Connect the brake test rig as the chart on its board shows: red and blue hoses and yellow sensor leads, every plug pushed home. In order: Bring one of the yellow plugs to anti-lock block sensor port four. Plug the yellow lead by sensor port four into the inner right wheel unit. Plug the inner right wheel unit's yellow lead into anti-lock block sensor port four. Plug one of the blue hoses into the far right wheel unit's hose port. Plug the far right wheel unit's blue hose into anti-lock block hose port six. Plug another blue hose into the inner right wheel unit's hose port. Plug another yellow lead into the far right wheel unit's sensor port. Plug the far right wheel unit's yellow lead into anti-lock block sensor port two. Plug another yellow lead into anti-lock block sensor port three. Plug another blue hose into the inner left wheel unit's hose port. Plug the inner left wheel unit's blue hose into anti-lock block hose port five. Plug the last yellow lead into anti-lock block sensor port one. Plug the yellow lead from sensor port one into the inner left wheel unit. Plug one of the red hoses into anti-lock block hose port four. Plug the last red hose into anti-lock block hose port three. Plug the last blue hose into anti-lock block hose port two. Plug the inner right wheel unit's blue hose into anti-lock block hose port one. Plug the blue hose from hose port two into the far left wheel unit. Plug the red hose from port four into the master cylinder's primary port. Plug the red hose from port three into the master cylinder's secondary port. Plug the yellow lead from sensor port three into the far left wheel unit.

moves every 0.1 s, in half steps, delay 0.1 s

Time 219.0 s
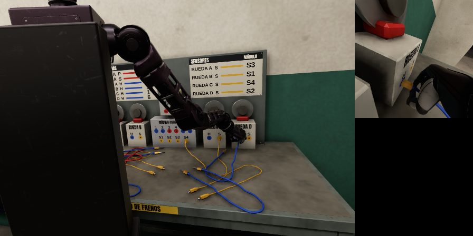C513 R574593492508591541598501478000t514529590i516545591m505538552r491536547l481536542e510539425

R499498513
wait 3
R500498515
R501498518
hold
hold
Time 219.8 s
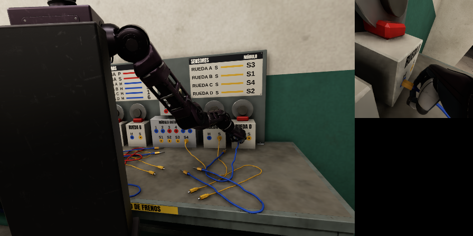C513 R574593492508591541598501478000t514529589i516545591m505538552r491536547l481536542e510539426

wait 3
R499496513
R498496507
R498498501
R497498497
R497498495
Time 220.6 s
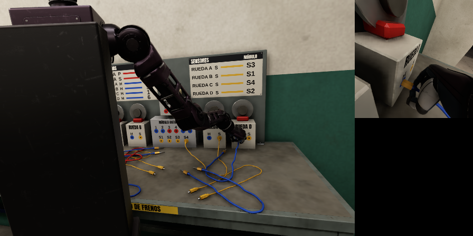C513 R574593492508591541598501479000t515529590i516545591m505538552r491536547l481536542e510539425

R497498495
R496498493t501512494i503488492
R498496492t500507496i502492495
Rt499506497i501493496
Rt500508496i502491495
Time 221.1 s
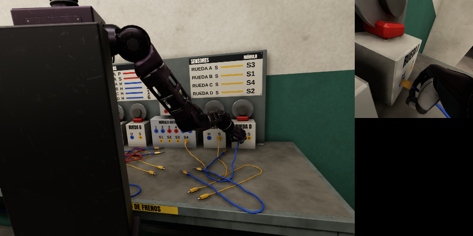C513 R574593491508591541598501479000t515529590i516545591m505538552r491536547l481536542e510540423

Rt500510495i502490494
Rt500512494i502489493
Rt501514493i503487491
Rt501515492i503485490
Rt501515492
hold
Rt501515492
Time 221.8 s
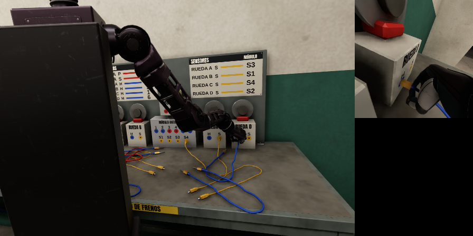C513 R574593491508591541598501479000t516530589i516544592m505538552r491536547l481536542e510540423

Rt501512494i503490492m500499501r500500501l500499501
R500490500t500502498i500502497m500500502r501498502l501498502
R501490502t499492501i498513500m500497506r500499504l501498505
Rt500488503i498517501m500499509r500499505l501498506
Rt500487503i498516501m500499508r500499504
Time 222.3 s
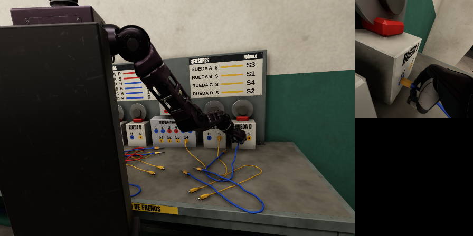C513 R574593491509591541598500479001t514529590i516548590m505536556r492535550l482533546e509540423

Rt501491501i499508501r500500502l500500503
Rt500497499i500502500r500500502
Rt500501499i500499500r500500502
hold
R498496499
R497488495r500500501
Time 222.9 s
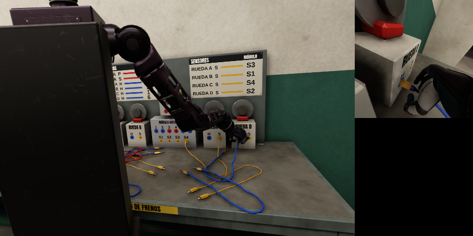C513 R574593491508591541598501479014t514520591i514558591m505536562r492534555l482533550e510540423

R494478491
R492472486
R489474482500504500500
R478484479501510498500
R464494481501516498500
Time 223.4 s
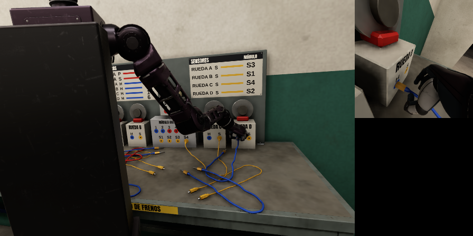C513 R573588488509591541597501477014t514521591i514558591m505536562r492534555l482533550e509542419

R456500483502520499500
R455504485502520499500
R459510484502516499500
R464518481502514499500
R468526481502514499500
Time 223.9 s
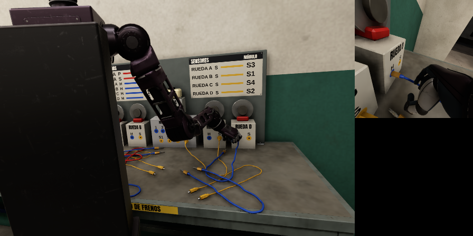C513 R563589484516590541593500463014t514521591i514558591m505536562r492534555l482533550e501547417

R471532483499512498500e480510493
R478530485499510498500e486506495
R484526488500508500500
R490514492
R495504497
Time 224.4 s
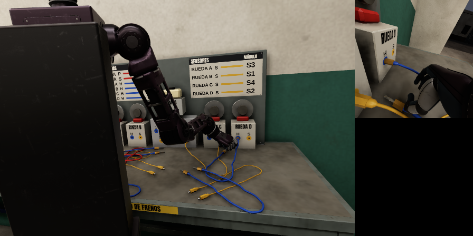C513 R558595480520590539589500455014t514521591i514558591m505536562r492534555l482533550e495549415

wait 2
R500500500
R501504498500502500500
R501508496
R501510496500504500500
R501512496
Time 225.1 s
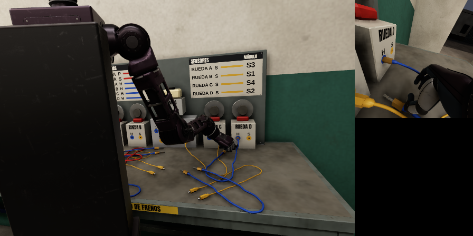C513 R558597479520590539588500453014t514521591i514558591m505536562r492534555l482533550e495549415

R499512498500504500500
R498510499
R498510501
R496510501
R494510502
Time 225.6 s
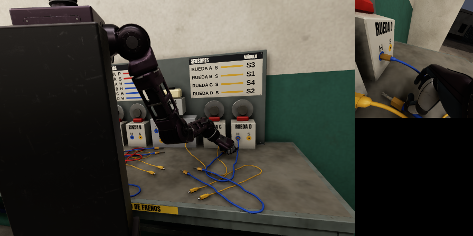C513 R558600479521590539587500451014t514521591i514558591m505536562r492534555l482533550e495549416

R491506504
R489504505
R487500505
R487500505
R487498505
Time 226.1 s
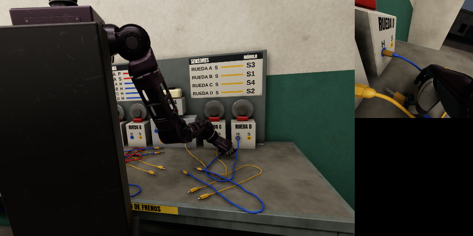C513 R556602480521590539587500451014t514521591i514558591m505536562r492534555l482533550e494549417

R489498505
R487498505
R487500507
R486500508
R485500506
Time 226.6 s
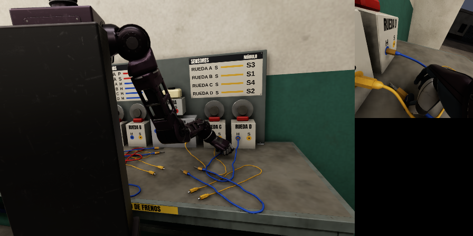C513 R553602482521590539587500451014t514521591i514558591m505536562r492534555l482533550e492549418

R485500506
R490502503
R494506502
R498510501
R498510501
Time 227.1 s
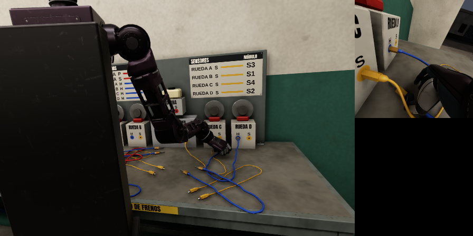C513 R551603483521590539587500451013t515521591i514558591m505536562r492534555l482533550e491549419

R498500501
R500496500
Rt499499501
Rt499499500
R498500499
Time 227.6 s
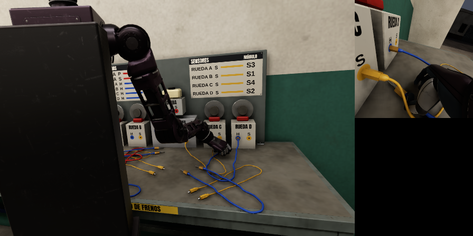C513 R551603483521590539587500451013t514521590i514558591m505536562r492534555l482533550e491549419

hold
hold
hold
R498494499t500501500i500498499
R498490501500502500500t501506499i501493498m500500498r500500499l500500499
R495492505502506499500t501512496i502489495m500500497r500500497l500500498
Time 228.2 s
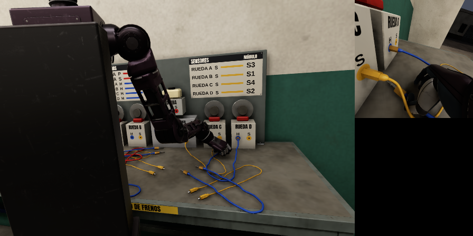C513 R551603483521590539587500451013t514521590i514558591m505536562r492534555l482533550e491549419

R490494511502508499500t502515494i503487494l501500498
R488496511500510500500t500497501i499504502m500500502r500500501l500500501
R489496513500510500500t500491504m500500502r500500502
R487498514500512500500t499487505m500500503
R487498514500510500500t500491503r500500501
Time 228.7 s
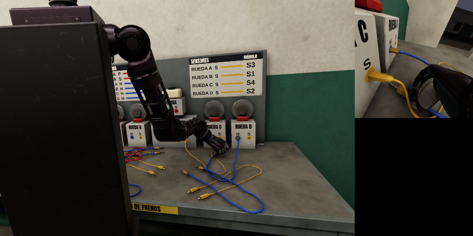C513 R550601485524589538584501445004t515528589i515552590m505536561r492534554l482533549e489548423

R492498508500506500500
hold
R498500499
hold
Rt499500499
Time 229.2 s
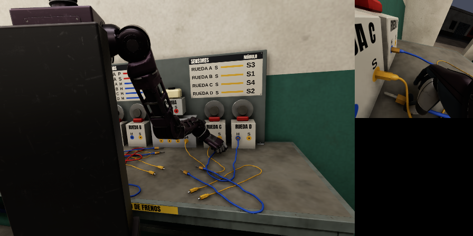C513 R548601487525589537581501441014t515520592i514556591m505536563r492534555l482533550e488547426

Rt499501499
Rt499502499
R498496499t499498499i500503500
R497494497t499497500
R497492495
R497490495t500498500
R493490498
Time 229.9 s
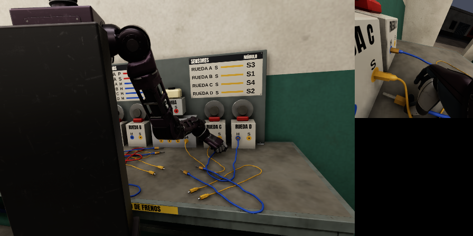C513 R548600486525590537581501441016t513519591i514559591m505536563r492534555l482533550e488548426

R487494505499496498500
R482496511499494498500
R480498511498492501500
R480500511498492501500
R482500511500492500500
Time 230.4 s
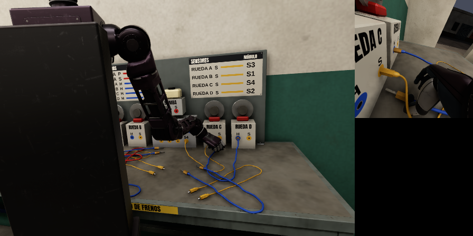C513 R545599488524590537583500445016t514519590i514559591m505536563r492534555l482533550e487548425

R486500508t500500501
hold
hold
hold
R496498501499498498500t500500499
R495500503499496498500
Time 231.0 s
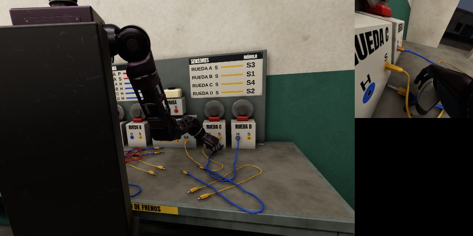C513 R543600489523590538585500447016t514519591i514559591m505536563r492534555l482533550e486549425

R493502506500492500500
R494504508500492500500t499499500
R497506505
R498510501
R498512499
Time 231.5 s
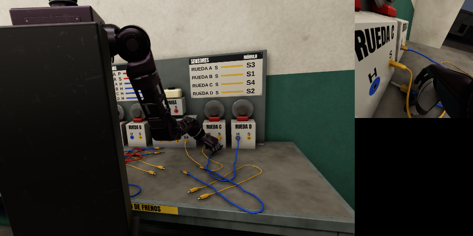C513 R542601491522590539587500451015t514520590i514559591m505536563r492534555l482533550e486549425

R496510499
R496510501t500499500
R498508501
R498508501
R498506501
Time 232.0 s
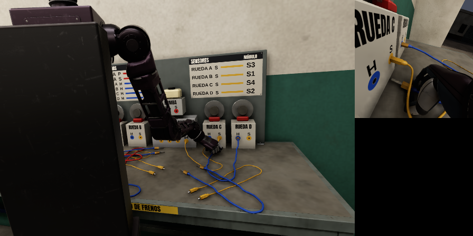C513 R542604491522590539587500451015t514520590i514559591m505536563r492534555l482533550e486548426

R498506501t500498500
hold
R498504499
hold
R498504499
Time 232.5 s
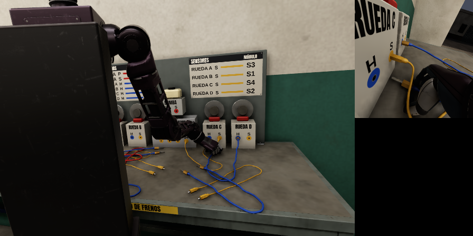C513 R542605491522590539587500451016t514519590i514559591m505536563r492534555l482533550e486548426

Ri500499500
R498498501t500503500i500496499m500500498r500500499l501500499
Rt500506499i501493498m500500497r500500497l501500498
Rt500508498i501492497
R498500499t500508498i501493498m500500497l500500498
Rt501506499m500500497r500500498l500500498
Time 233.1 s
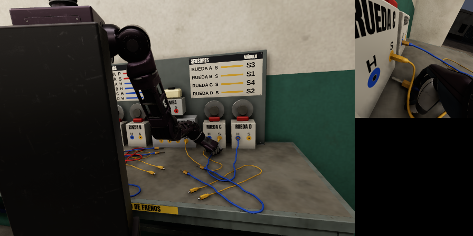C513 R542605491521590539587500451008t514524589i515553589m505536560r492534553l483533548e486548427

Rt501504500i501496500r500500498
Rt501503500m500500497r500500498l500500498
R499500498t500502500i500498500r500500498
R497500497t500504499i500496499m500500497r500500498l500501498
R497500495r500500498
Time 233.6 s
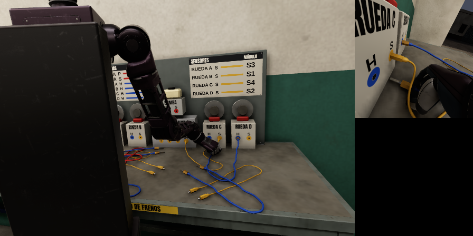C513 R542605491522590539587500451002t515528589i516549590m506536556r492534550l482533546e486548426

R497502497t501504498i501496499m500501498r500501498l500501498
Rt501505498i501496499
Ri501495499m500501499
Rt500507498i501494498m500501499r500501499l500501499
Rt500508497i501493497
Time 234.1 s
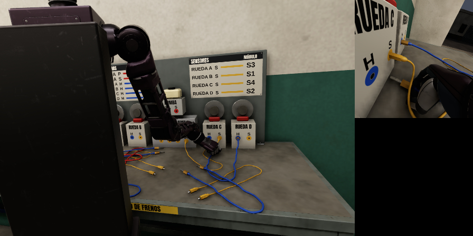C513 R542606490522590539587500451001t515529589i516548590m506537553r492535548l482534543e486548426

Rt500510496i501491496
Rt501512495i501490495r500501499
Rt501513493i502489494
Rt501514493i502489494
Rt501511494i500490494
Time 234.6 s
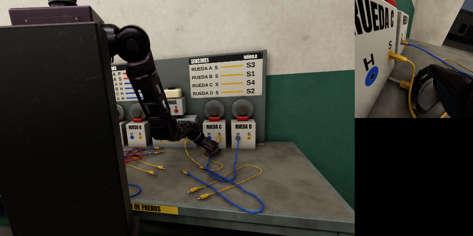C513 R542605490522590539587500451000t515530590i518547591m506538553r492536547l482535543e486548426

Rt501513494i501489494
Rt502513494
R498500501
hold
R499500498i501488493
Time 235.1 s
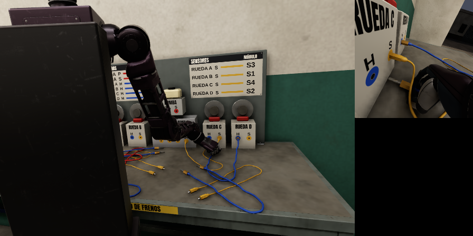C513 R542605491522590539587500451000t515530590i517547591m506538553r492536547l482535543e486548426

R499498498
hold
R498496499
R500494494500498500500t502509496i502492496
R506492482500496500500t501506498i501494498
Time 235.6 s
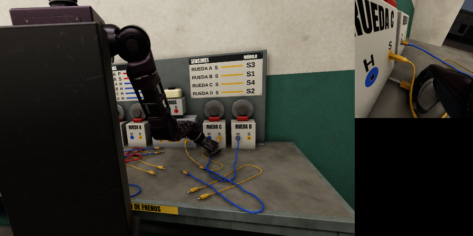C513 R542605490522590538587500451000t514530590i516547591m506538553r492536547l482535543e486548426

R512490468502492499500t501506497
R517490461502492499500
R518490460502492499500
R523492461500490500500
R525492462500486500500
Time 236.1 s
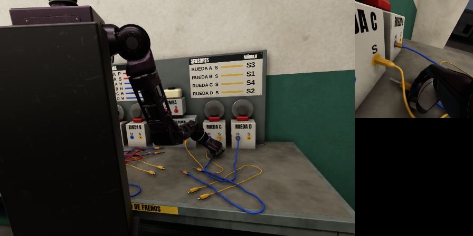C513 R545603483519589540590500456000t514530590i515547592m506538553r492536547l482535543e487551417

R528490466500486500500
R527486470500488500500
R521480478500488500500
R514474484500490500500
R508464490500492500500
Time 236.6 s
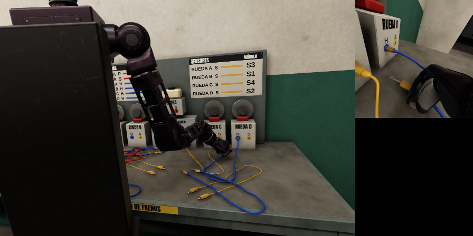C513 R552600475514590542594501467000t515530590i515547592m506538553r492536547l482535543e492551406

R504460493500492500500
R501474496
R500488500
R498498501
hold
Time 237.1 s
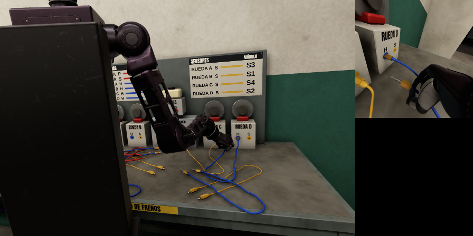C513 R553594474512590543596501472000t515530590i515547592m506538553r492536547l482535543e494551402

Re508498498
Re528490489
R500498500e557480479
Re574470476
R499500498500500500500i501494496e580462481
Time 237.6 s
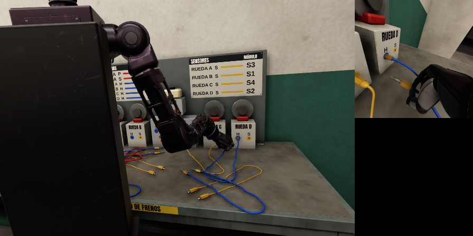C513 R553594474512590543596501472000t515530590i515547592m506538553r492536547l482535543e500549400

Rt500508496i501492495e579456487
Rt501510495i502491494e578452496
R496498501t501511494i502490494e576448505
Rt501512493i502489493e571444512
Rt501514493i502487492e565442518
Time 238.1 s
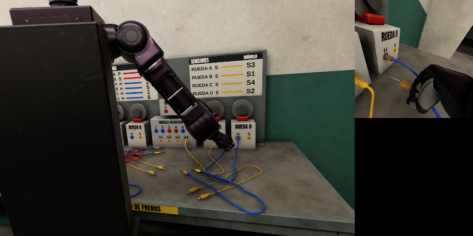C513 R553594474513589543596500471000t515530590i516547592m506538553r492536547l482535543e519538398

Rt502514493e558442524
Re553442529
Re546442535
R496490501501498502500e538448527
R490476503500498506500e528458513
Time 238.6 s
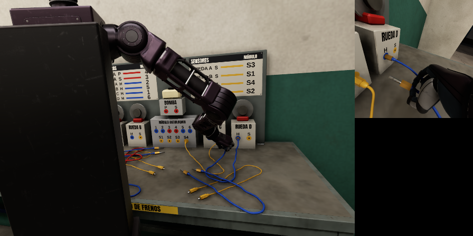C513 R553594474513589543596500471000t514530590i516547592m506538553r492536547l482535543e533524404

R479460506501496512500t502512493i501488493e525462500
R470448512504494515500t502508496i501492496e526458497
R463450518505492519500t501507496i500493496
R456464522506494523500t501509496i500491495
R451478525506498523500t501507496i500493496
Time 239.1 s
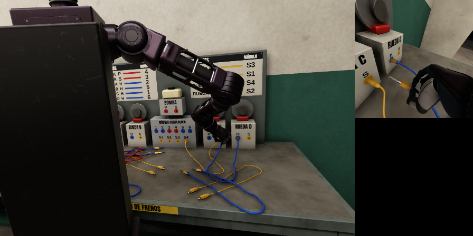C513 R548584476502589546596511475000t514530591i517547592m506538553r492536547l482535543e540514405

R443486527507500525500t501507497
R439490526507500525500
R434494525507498525500
R435496527507498525500
R435498529507498525500
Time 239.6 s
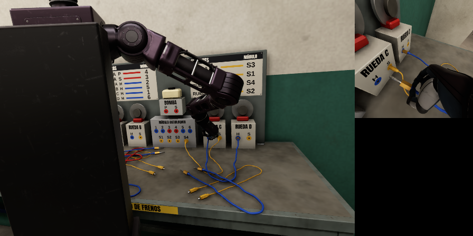C513 R533581483483585550592532477000t514530591i516547592m506538553r492536547l482535543e539516407

R439500528506498521500
R439502528507496519500e484522517
R440504530507494519500e482522517
R438508533507494519500e476526519
R446508531508496514500
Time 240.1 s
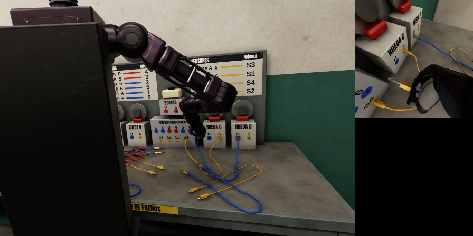C513 R517581491466577554585550482000t514530591i516547592m506538553r492536547l482535543e534522410

R459506525505496511500
R474502517504498507500
hold
R496500499501500502500
hold
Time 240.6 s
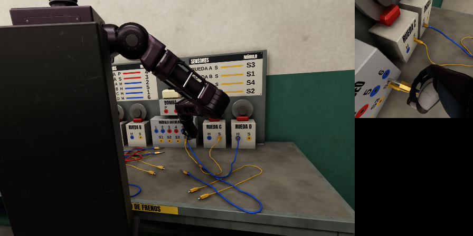C513 R508582496458571556580558486000t514530591i516547592m506538553r492536547l482535543e529527413

hold
hold
R499498502500502500500
R499498502498504501500
R499500504496506501500
R499500504494508502500
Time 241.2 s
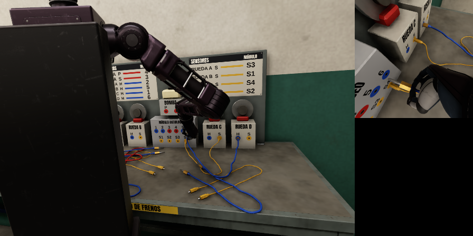C513 R509582496458571556580559485000t514530591i516547592m506538553r492536547l482535543e529527414

R500500506492508502500
R500500506492508502500
R499500504494506502500
R499500502496506501500
R498500501
